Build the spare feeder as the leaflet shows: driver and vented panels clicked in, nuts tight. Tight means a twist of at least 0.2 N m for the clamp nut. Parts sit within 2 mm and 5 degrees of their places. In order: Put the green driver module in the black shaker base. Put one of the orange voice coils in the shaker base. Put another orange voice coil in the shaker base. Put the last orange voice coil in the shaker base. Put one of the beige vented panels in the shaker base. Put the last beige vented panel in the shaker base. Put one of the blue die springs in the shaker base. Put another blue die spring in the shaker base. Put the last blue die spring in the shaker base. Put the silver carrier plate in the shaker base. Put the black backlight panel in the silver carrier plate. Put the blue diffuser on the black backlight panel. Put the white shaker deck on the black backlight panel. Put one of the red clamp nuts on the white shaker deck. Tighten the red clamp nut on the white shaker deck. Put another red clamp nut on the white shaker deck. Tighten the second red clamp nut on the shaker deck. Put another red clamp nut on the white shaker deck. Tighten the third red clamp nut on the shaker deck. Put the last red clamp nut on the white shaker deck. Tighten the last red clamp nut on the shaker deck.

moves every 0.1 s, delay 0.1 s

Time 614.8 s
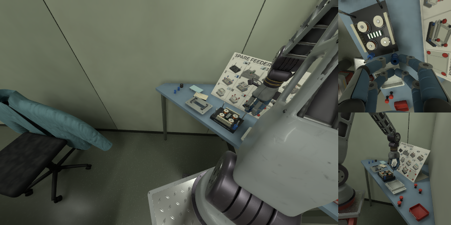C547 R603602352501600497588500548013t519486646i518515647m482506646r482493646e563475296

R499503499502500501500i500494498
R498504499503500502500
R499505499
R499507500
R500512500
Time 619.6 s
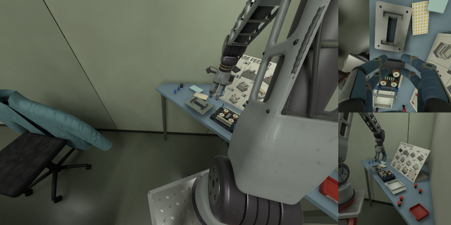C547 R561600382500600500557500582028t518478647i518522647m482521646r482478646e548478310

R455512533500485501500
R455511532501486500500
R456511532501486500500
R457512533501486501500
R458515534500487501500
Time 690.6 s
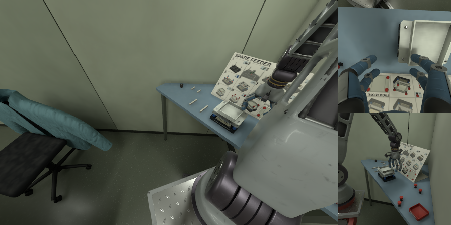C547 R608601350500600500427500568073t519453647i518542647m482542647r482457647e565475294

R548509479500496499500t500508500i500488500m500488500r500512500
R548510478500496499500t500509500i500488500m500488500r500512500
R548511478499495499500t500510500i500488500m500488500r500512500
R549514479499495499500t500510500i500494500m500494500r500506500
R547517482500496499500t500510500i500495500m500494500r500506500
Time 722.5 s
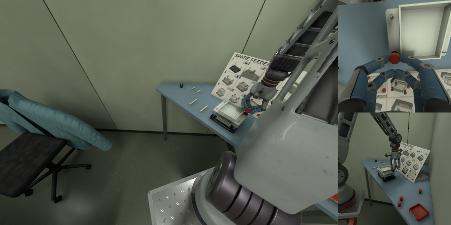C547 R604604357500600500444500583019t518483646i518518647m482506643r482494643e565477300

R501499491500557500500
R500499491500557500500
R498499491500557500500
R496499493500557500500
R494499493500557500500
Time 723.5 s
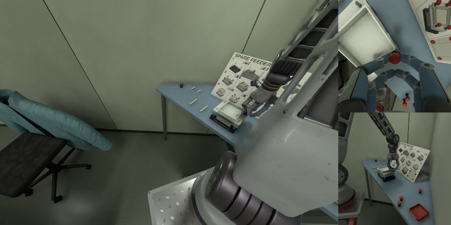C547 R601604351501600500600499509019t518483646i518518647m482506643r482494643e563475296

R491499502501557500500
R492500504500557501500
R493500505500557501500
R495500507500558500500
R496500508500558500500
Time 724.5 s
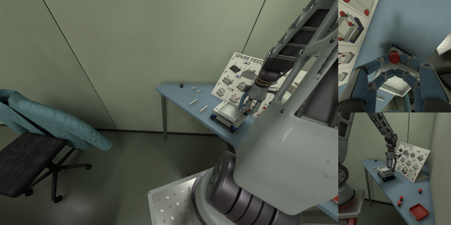C547 R596604357500600500471500404019t519483646i518518647m482506643r482494643e562475298

hold
R499499499500496500500t500509497i500486495m500496498r500505498
R499500498500489500500t500503499i500495498m500499499r500502499
R500500495500472500500t500499500i500501500m500501500r500499500
R500500493500455500500
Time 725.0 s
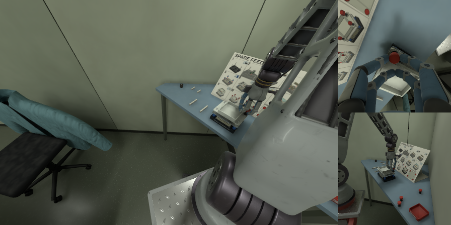C547 R596604356500600500481500402021t519482647i518518647m482507643r482494643e562475298

R501500492500445500500i500501500m500501500r500499500
R502500492500443500500t500499500r500499500
R504500492500443500500t500497500i500503500m500503500r500497500
R505501493500444500500t500494500i500505500m500509502r500490502
R507501495500444500500t500496500i500504500m500512503r500488503
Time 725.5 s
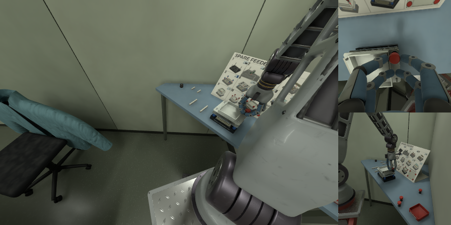C547 R598604352500600500571500430027t519479647i518521647m482510643r482491643e561474296

R507500496500443500500t500499500i500501500m500511503r500489503
R508500497500443500500m500507502r500493502
R508501499500443500500m500504501r500495501
R509501501500444500500
R509501502500444500500
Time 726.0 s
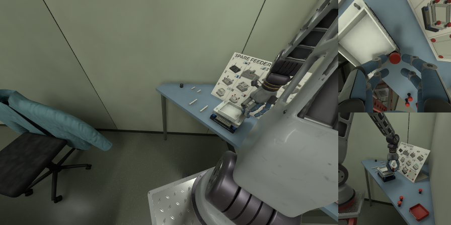C547 R602604351500600500597500525031t519477647i518523647m482522646r482478646e563475295

R508500504500443500500m500501500
R506500507500443500500
R505500508500443500500
R503500509500443500500
R501500509500444500500
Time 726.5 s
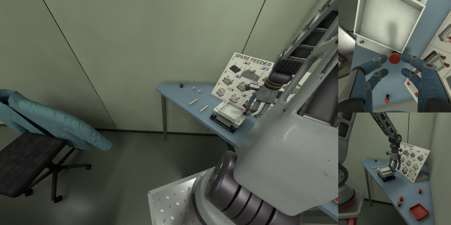C547 R605604354500600500528500596031t519477647i518523647m482523646r482477647e565476298

R500500509500444500500
R498500508500443500500i500499499
R494500507500443500500i500496498
R490501504499443500500i500494498
R489501502499442500500i500496499
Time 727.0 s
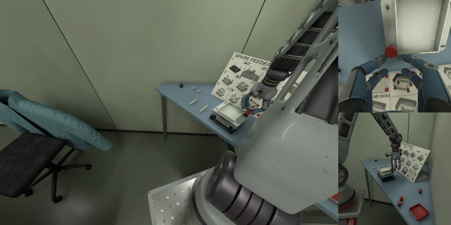C547 R605604359501600501433500574032t519477647i518525646m482523646r482477647e566477300

R488502500499442501500
R491500502500443500500i500500501
R491500501500443500500i500501501
R491499500500443500500
R492500498500444500500i500501500
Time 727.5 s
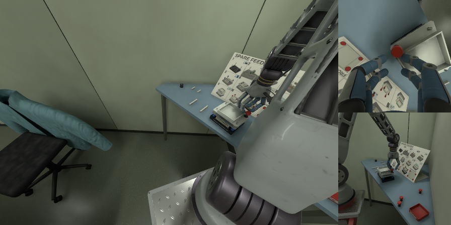C547 R600604360500600500402500480031t519477647i518524647m482523646r482477647e564477301

R493500495500447500500
R497500494499465500500
hold
hold
R501500499i500499500
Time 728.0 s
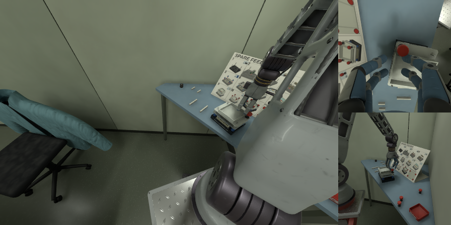C547 R597604359500600500431500428032t519477647i518524647m482523646r482477647e562476300

R501500497
R501500487i500498500
R501501477
R502501481
Ri500498499
hold
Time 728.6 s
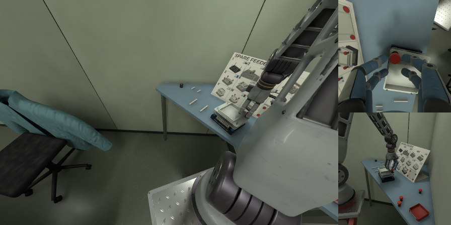C547 R597604352500600500431500428031t519477647i518523647m482523646r482477647e561474296

Ri500501500
hold
R500499501
R499498502
hold
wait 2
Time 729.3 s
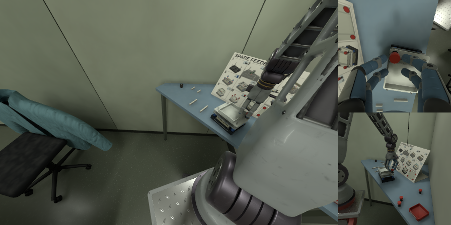C547 R597604353500600500431500428031t519477647i518523647m482523646r482477647e561474296

Rt500504500i500497500m500497500r500503500
R501500500t500505500i500495500m500496500r500505500
Rt500505500i500495500m500496500
Rt500505500i500495500m500496500r500505500
Rt500505500i500500499m500496500r500505500
Rt500500499m500496500r500505500
Rt500500499i500500499m500496500r500505500
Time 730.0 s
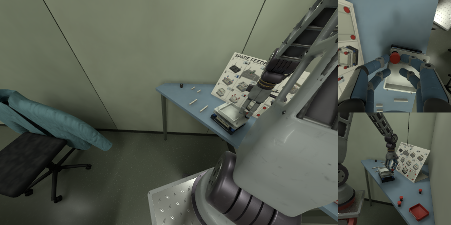C547 R597604353500600500431500428022t519483647i518520647m482518646r482483647e561474296

Rm500496500r500505500
Ri500501500m500496500r500505500
Rm500495500r500505500
Rm500495500r500505500
Rm500495500r500505500
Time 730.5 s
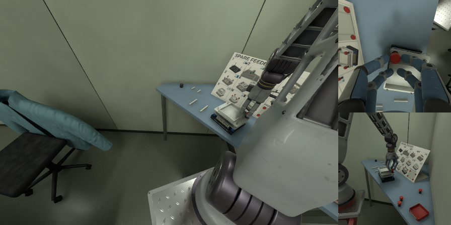C547 R597604353500600500431500428024t519482647i518522646m482512646r482490647e561474296

Rm500495500r500504500
Rm500495500
Rt500509497i500488496m500489494r500512494
Rt500517493i500475490m500477486r500524485
R501501501500512500500t500523489i500468485m500469479r500532478
R504501503500533500500m500470480
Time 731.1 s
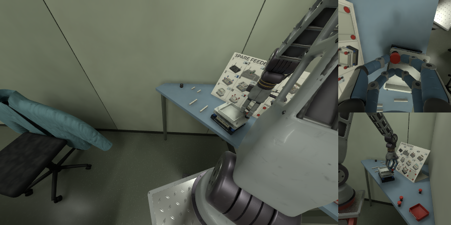C547 R597604353500600500431500428020t519484646i518519646m482506646r482495646e561474296

R507501504500549500500t500523489i500469485r500531479
R508501503500555500500
R508501501500556500500
R509501500500555500500
R509500498500555500500
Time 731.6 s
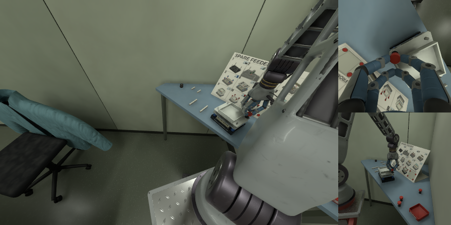C547 R601604354500600500400500501018t519485646i518519645m482505645r482496646e563475297

R508500497500556499500
R507501495501556499500
R507501494501555500500
R505501493500555500500
R504500493500556500500
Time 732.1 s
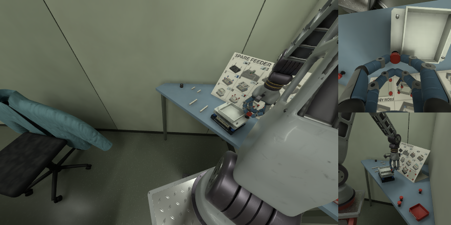C547 R604604351500600500447500585018t519485646i518519645m482505645r482496646e565475296

R503500493500556499500
R501500493500556499500
R499500493500555499500
R497500493501555499500
R496500495501551500500
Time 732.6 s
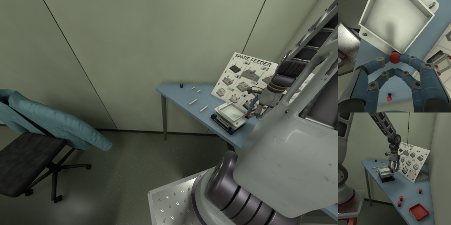C547 R604604347500600500543500590018t519484646i518518645m482505645r482496646e564474294

R496500497500543500500
R497500498500536500500
R497500499500534499500
R496500499500534499500
R496500499500534500500i500471486
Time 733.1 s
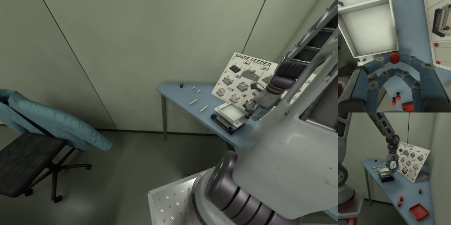C547 R602604345500600500594500535018t519483646i518518645m482505645r482496646e563473292

R496500500500534500500
R496500500500534500500
R496500501500533499500
R496500502500533499500
R497500502500534500500
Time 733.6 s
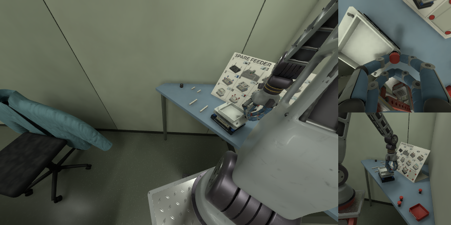C547 R599604345500600500597500475018t519484646i518518645m482505645r482496646e561473292

R497499502500534500500
R498499503500534500500
R498500503500534499500
R499500503500527499500
R500500501500514500500
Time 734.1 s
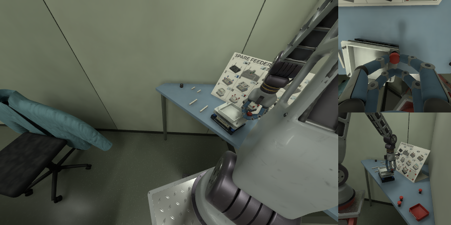C547 R597604347500600500565500424018t518483646i518518645m482505645r482496646e560473292

hold
hold
R500500500500507500500
R499500500500514500500
R499500500500517499500
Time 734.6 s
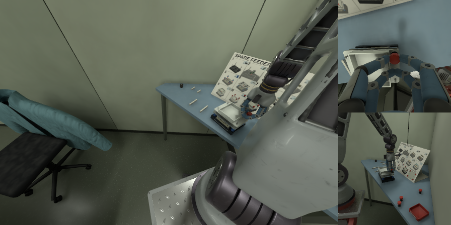C547 R597604347500600500552500415018t518483646i518518645m482505645r482496646e560473293

R499500501500516499500
R499500500500510500500
hold
hold
R499499499499507500500
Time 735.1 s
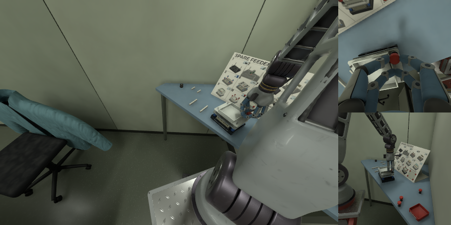C547 R596604348500600501534501406018t518483646i518517645m482505645r482496646e560473293

R498499500499514500500
R498500501500517500500
R498499501500516500500
R499499500500511500500
hold
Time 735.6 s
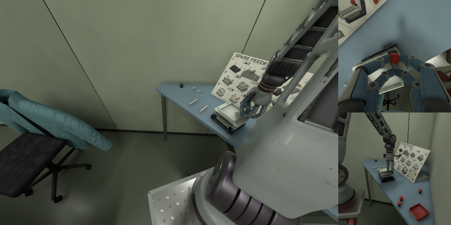C547 R596604349500600500514500401018t518483646i518518645m482505645r482496646e560473293

hold
Rt501518492i499478491m500477487r500524486
Rt500506497i500492497m500492496r500509496
Rt500499500i500500501m500500501r500500501
Ri500501500m500501500r500499500
Ri500501500
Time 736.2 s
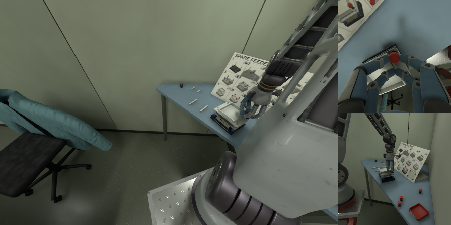C547 R596604349500600500510500400022t517481647i518518646m482507646r482494647e560473293

Rt500501500i500501500m500500499r500500499
Rt500499499i500503499m500502499r500498499
Rt501494499i500507500m500508500r500492500
Rt501492499i500508500m500513500r500487500
Rt501494500i500505501m500513501r500486501
Rt500499501
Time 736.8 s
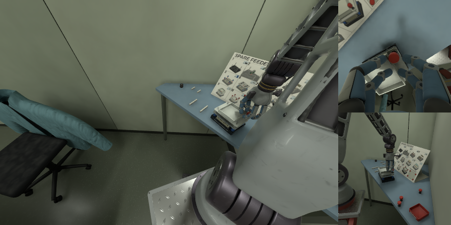C547 R596604349500600500509500400036t518474646i518525646m482517646r482485646e560473293

Rt500502501i500500501
Rt500503500i500498500r500497500
Rt500503500i500497500m500501500
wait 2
R500498501
R501490500
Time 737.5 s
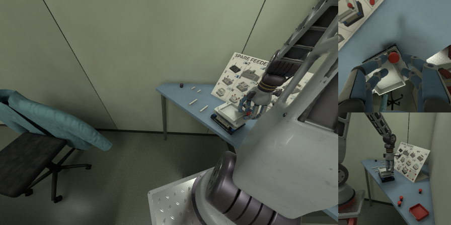C547 R596604349500600500509500400032t518477647i518524646m482523646r482476647e560473293

R502482499500499500500
R510484494500495500500
R519493490500488500500
R531503484499479500500
R540509480499472500500
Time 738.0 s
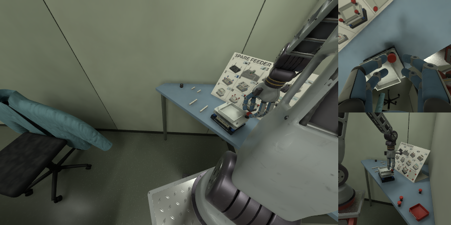C547 R600598347500600500518500402031t518477647i518524646m482523646r482476647e559472289

R543513478500468500500
R542513478500466500500
R542514478500466499500
R542515478500465499500
R542513478500465499500
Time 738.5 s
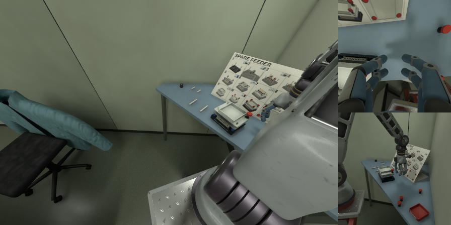C547 R622604336500600500568500426031t518477647i518524646m482523646r482476647e572475290

R542512479500465500500
R544511480500465499500
R544512480500465499500
R543511478499466499500
R541512477499469500500
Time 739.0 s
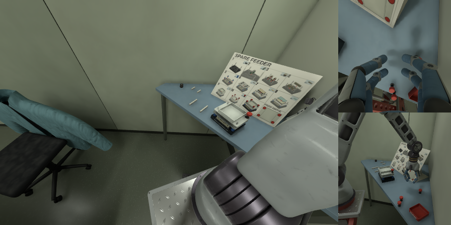C547 R645611326500600501598500481031t518477647i518524646m482523646r482476647e587482290

R533515482500476500500
R523517488500483499500
R512511494500491499500
hold
hold
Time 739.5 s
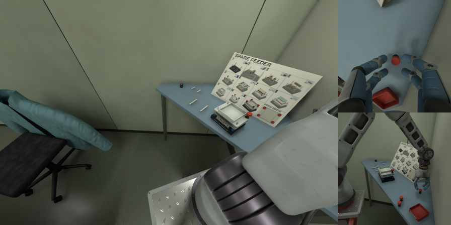C547 R660618318500600500598500520031t518477647i518524646m482523646r482476647e599489289

hold
R500505501500494500500t500502500i500499500m500499500r500502500
R500510502500489500500t500504500i500495500m500496500r500505500
R501514502500492500500t500506498i500492498m500492498r500509498
R501515500t500501500i500499500m500499500r500501500
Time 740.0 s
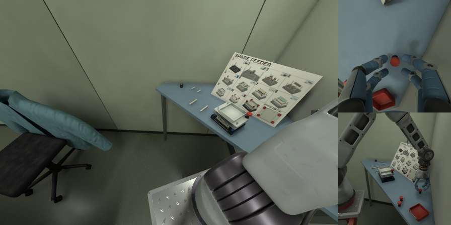C547 R660620318500600500596500527028t518479647i518522646m482522646r482478647e600490290

R501511500t500501500i500499500m500499500r500500501
Rt500506498i500492498m500493498r500508497
Rt500501500i500500501m500500501r500500501
Rt500498501r500498500
Rt500498501i500502501m500502501r500498501
